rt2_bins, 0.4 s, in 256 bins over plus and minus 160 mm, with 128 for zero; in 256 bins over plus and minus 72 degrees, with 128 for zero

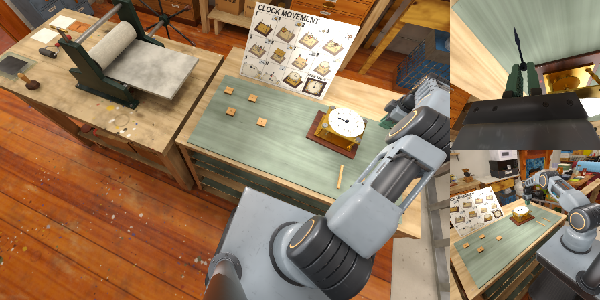R 641 -222 88, 0 0 -100, -97 25 0, 12. Base. Camera -3 191 729, 40 17 -90, 39 -92 0

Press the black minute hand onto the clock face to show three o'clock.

0 114 187 158 128 128 57 255 128 128 128
